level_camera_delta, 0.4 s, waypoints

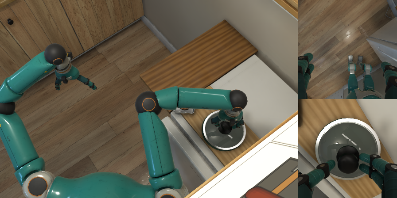R 223 1202 438, 0 100 0, 100 0 3, 46, tips 0 -32 145, 12 31 146, -12 31 147. L -383 1078 575, 0 100 0, 100 0 -10, 126, tips 0 75 145, 12 -74 147, -12 -74 147. Base. Camera 2141, -7 90 42, 100 8 0

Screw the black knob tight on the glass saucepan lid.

R501500499500391500501i500500500m500501500 L500499500 B500500500
